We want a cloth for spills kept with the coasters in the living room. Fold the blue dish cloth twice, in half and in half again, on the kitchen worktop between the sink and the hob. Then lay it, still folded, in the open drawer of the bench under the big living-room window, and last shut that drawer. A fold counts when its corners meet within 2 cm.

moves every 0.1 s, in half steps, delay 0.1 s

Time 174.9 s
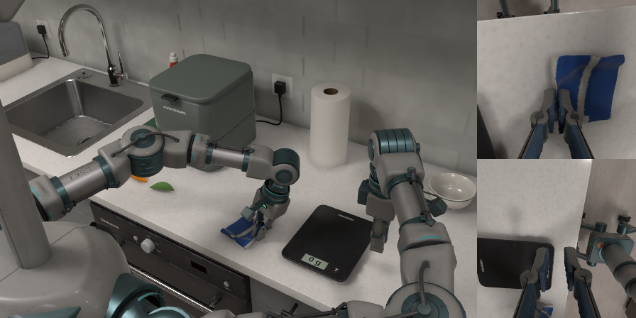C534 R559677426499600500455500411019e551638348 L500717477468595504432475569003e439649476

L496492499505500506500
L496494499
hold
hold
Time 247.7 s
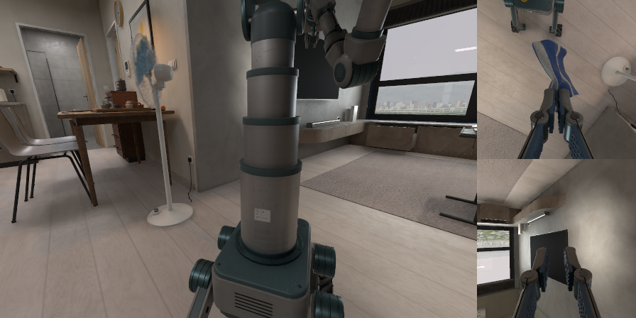C516 R580440501523546586403500526019e584481412 L527425495489598485405494530003e455374488

B563505492
B560505492
B557505492
B552504493
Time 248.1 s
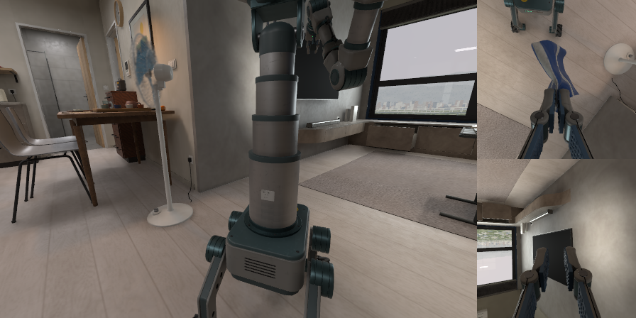C516 R590440525525546585404500528019e592481436 L537425521488598485406494533003e465374515

B548504494
B544504494
B540503495
B534503496
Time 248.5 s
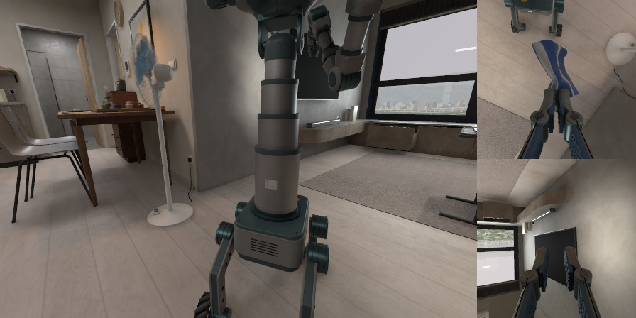C516 R598440542526546585404500530019e598481453 L545425539488598486406494534003e473374535

B529502496
B524502496
B519502497
B513501498
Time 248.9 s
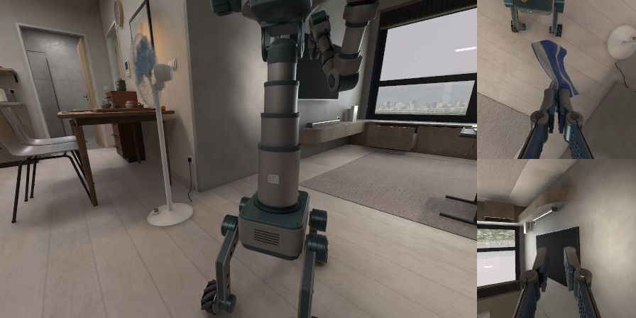C516 R603440552527546585405500531019e602481463 L550425549488598486407494535003e477374546

B507500499
hold
hold
hold
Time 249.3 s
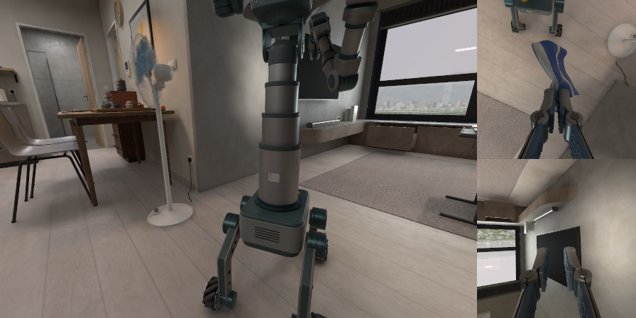C516 R604440553528545585405500531019e603481465 L551425551488598486407494536003e478374547

hold
hold
hold
hold
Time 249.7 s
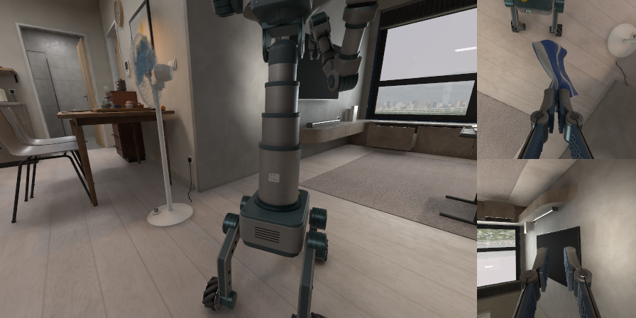C516 R604440553528546585405500531019e603481465 L551425551488598486407494536003e478374547

hold
hold
hold
hold
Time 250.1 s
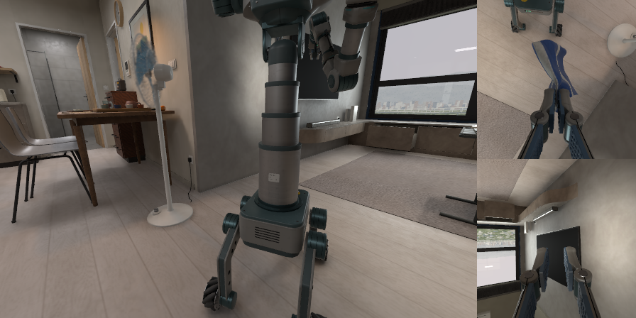C516 R604440553528546585405500531019e603481465 L551425551488598486407494536003e478374547

B501500500
B505500499
B511500497
B517499496
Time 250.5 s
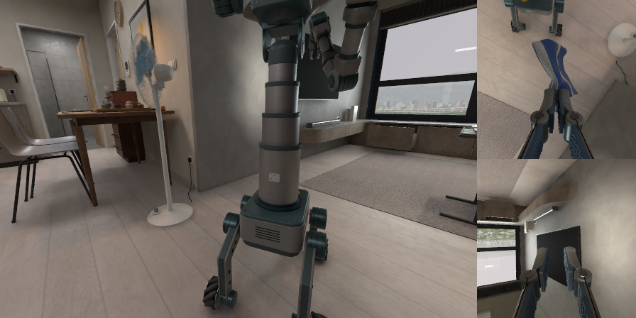C516 R605439555528545585405500531019e604481466 L552425552488598486407494536003e479374550

B522499494
B528499493
B534499492
B539498490
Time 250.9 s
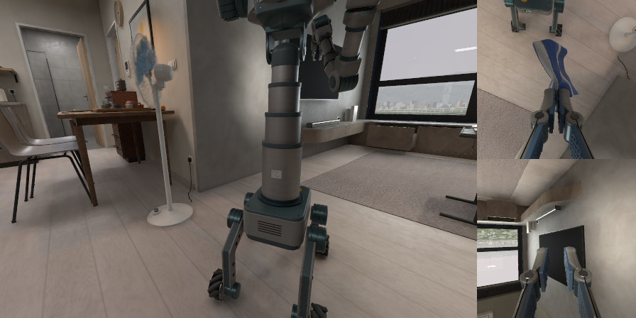C516 R613440564530545584406500533019e609481476 L559425563488598486408494538003e487374561

B544498489
B549498488
B554498486
B557497485
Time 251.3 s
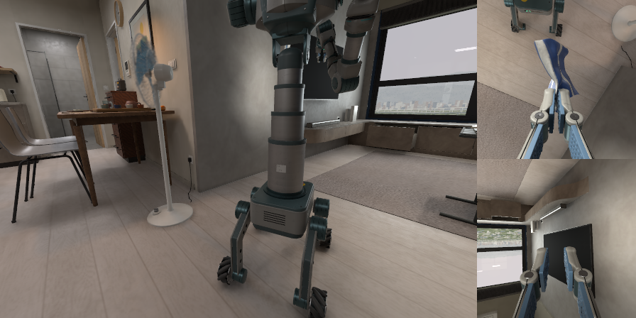C516 R627440580533545583407500537019e620481492 L573425581487598487409494541003e501374582

B561497485
B564497484
B567497483
B569497483
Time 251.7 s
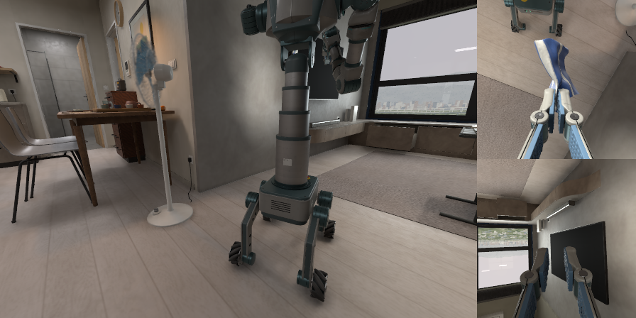C516 R646440600537545581409500541019e635481512 L593425603487598487411494546003e521374608

B571497482
B572496482
B573496482
B573496481
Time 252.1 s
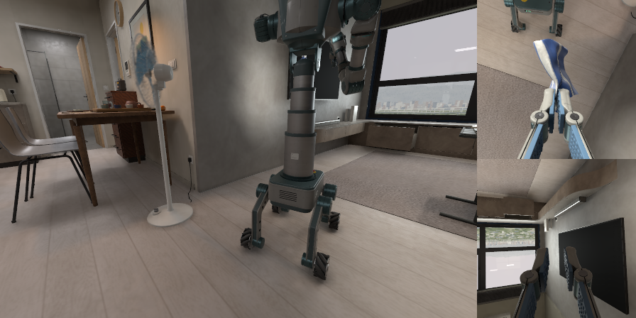C516 R669440622541546579411500546019e653481534 L616425628486598488414494550003e544374636

B574497481
B573497482
B572497482
B570496482
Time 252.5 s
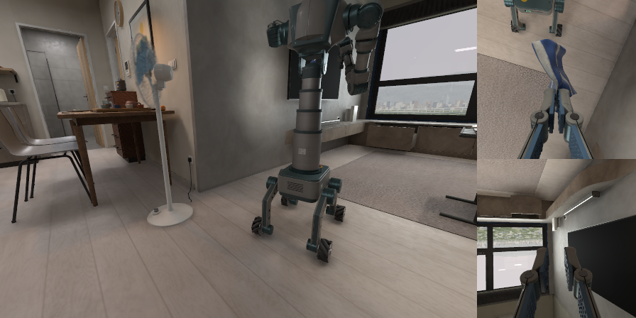C516 R694440642545546577414500551019e673481556 L641425652485598489417494555003e570374664

B569497483
B566497484
B563497484
B559497485
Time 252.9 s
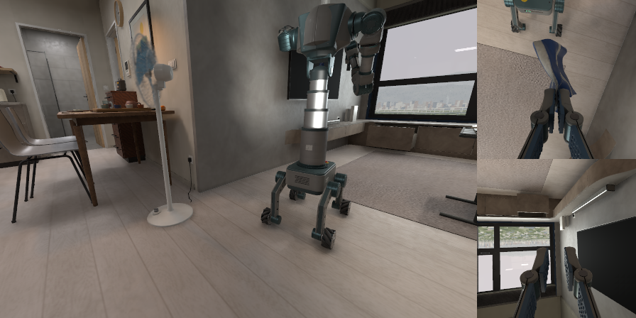C516 R717440660549546574417500555019e692481575 L665425672485598489420494559003e594374688

B555497486
B551498487
B547498488
B542498489
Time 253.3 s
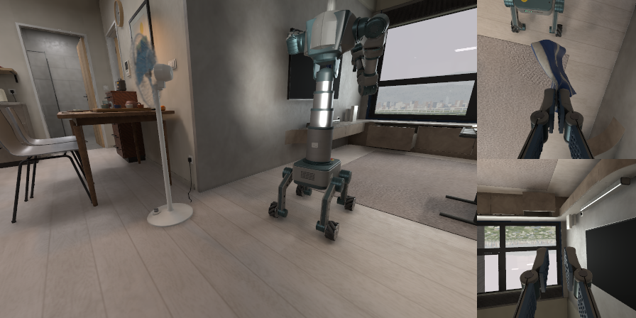C516 R736440673552546572419500559019e707481589 L685425687484598490422494562003e614374706

B537498491
B532499492
B526499493
B520500495
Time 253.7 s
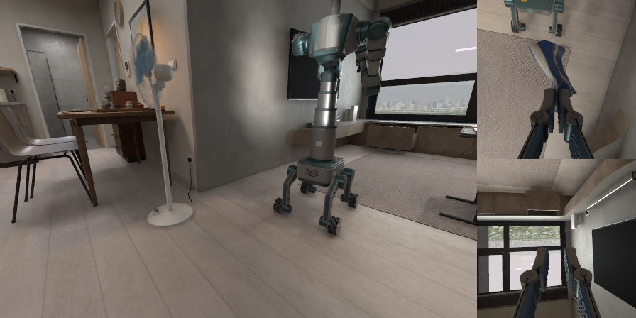C516 R748440681554546571420500561019e718481597 L697425696484598490424494564003e627374716

B514500497
B509500498
hold
B504499499
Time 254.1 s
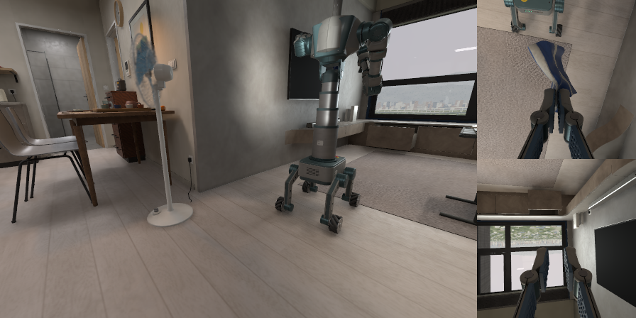C516 R752440683554546570421500561019e721481600 L701425698484598491424494565003e631374720

B508499499
B514498499
B519498498
B525497497
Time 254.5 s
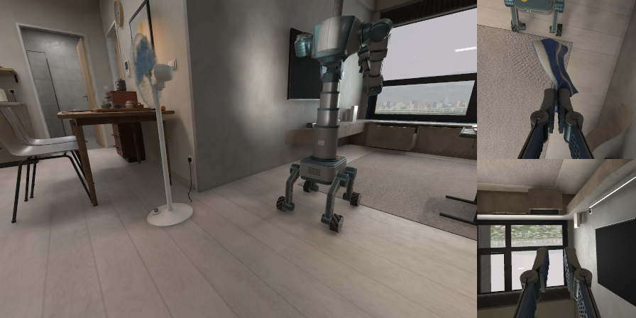C516 R756440686555545570421500561019e725481603 L705425702484598491424494565003e636374723

B531497496
B536496496
B543495498
B547495497
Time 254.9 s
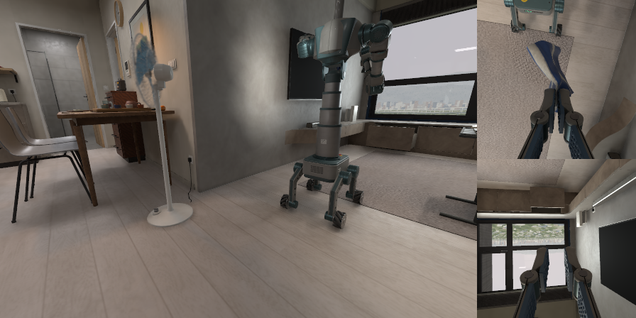C516 R766438694556545570422501562019e737481611 L715424710485598491425495566003e650374732

B551493491
B554493492
B557494493
B560494494
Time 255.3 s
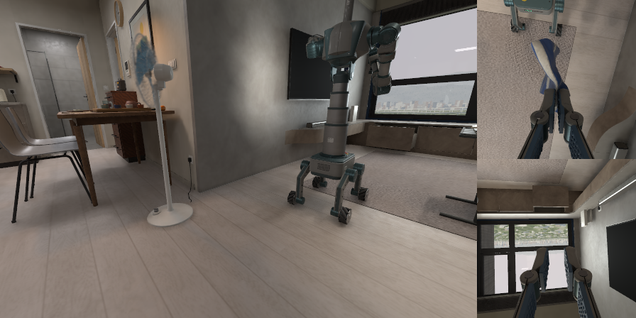C516 R790439706557545568423500564019e756480625 L739425724483598491427493568003e672375748

B562493494
B565492493
B568492492
B570491492
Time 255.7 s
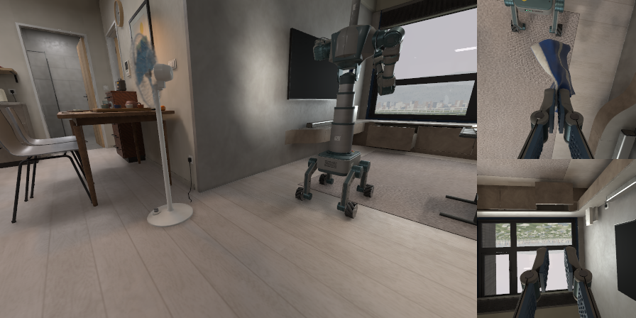C516 R813439722559545567424500566019e778480642 L763424741484598492428494569003e697375766

B571491492
B573491492
B573492492
B573492492
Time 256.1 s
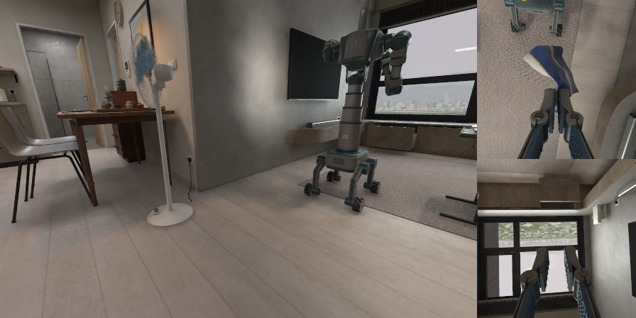C516 R841439738560545566426500567019e804480658 L791424757483598492430494571003e726375785

B574492492
B573491492
B572491492
B574491492
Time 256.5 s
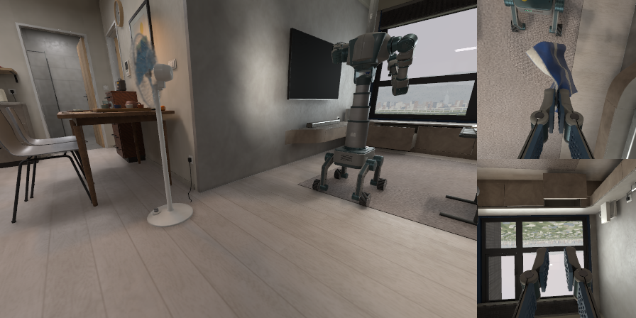C516 R870440755561546564428500569019e829481675 L821425776483598492431494572003e754375803

B570492492
B565492492
B562493493
B560493494
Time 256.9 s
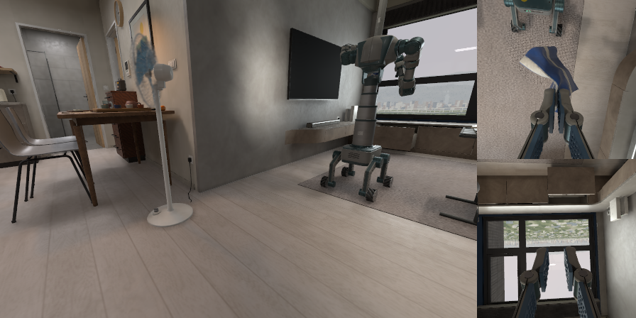C516 R895439767563545563429500571019e854481689 L847424789483598493433494574003e781374820

B557493494
B553494494
B549495494
B545495495
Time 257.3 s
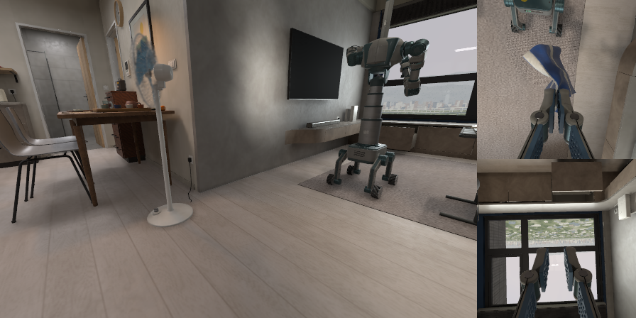C516 R917439779564546562431500572019e873481700 L869425801483598493434494575003e803375833

B540495495
B535496496
B530496497
B526497497
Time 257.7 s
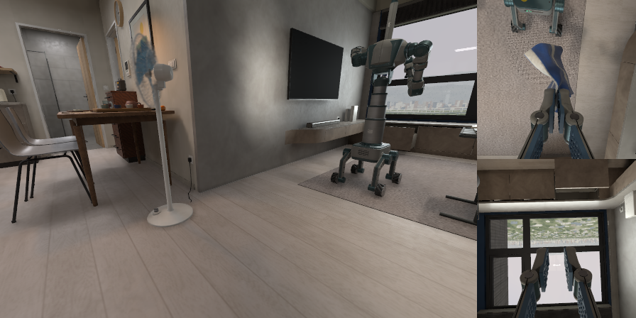C516 R931439785565546561432500573019e887481708 L883425809483598493435494576003e818375841

B520498498
B514498498
B509499499
hold
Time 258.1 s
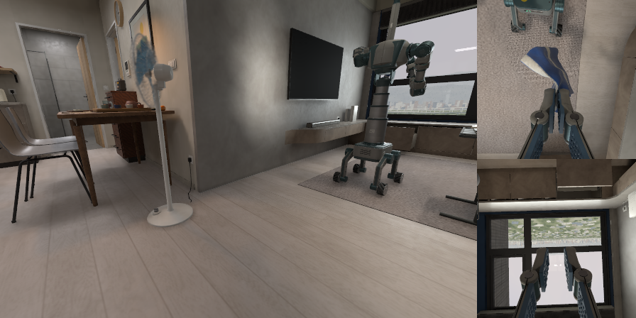C516 R938439788565546561432500573019e893481711 L890425812483598493436494576003e825375844

B503500500
B507499500
B513498500
B519497501
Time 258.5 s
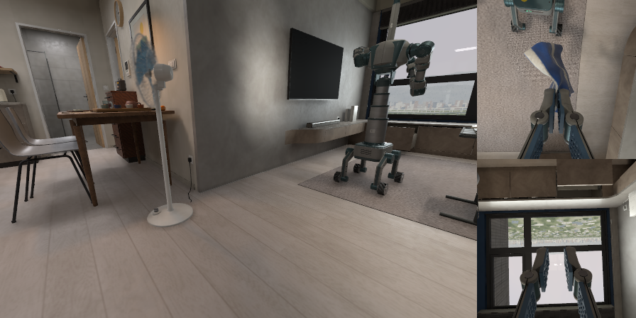C516 R939439790565545561432500573019e895481713 L892424813483598493436494576003e827375846

B524496501
B529495501
B534494501
B539494501
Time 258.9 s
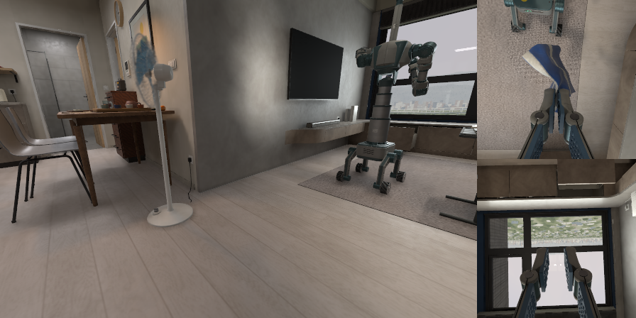C516 R951439796565545561432500573019e907481718 L903424819483598493436494576003e838375852

B544494501
B548493501
B552492502
B556492502
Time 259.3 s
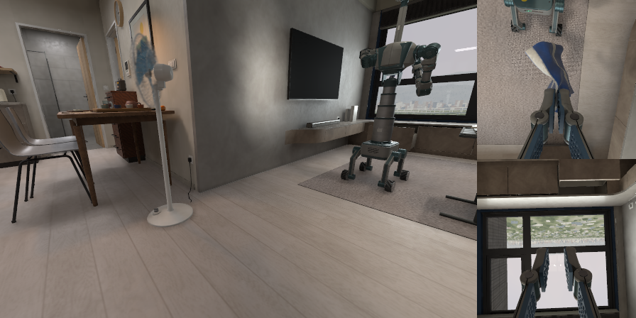C516 R969439807565546561431500573019e925481729 L921425830483598493435494576003e856375862

B560491502
B563490502
B565490502
B567490502
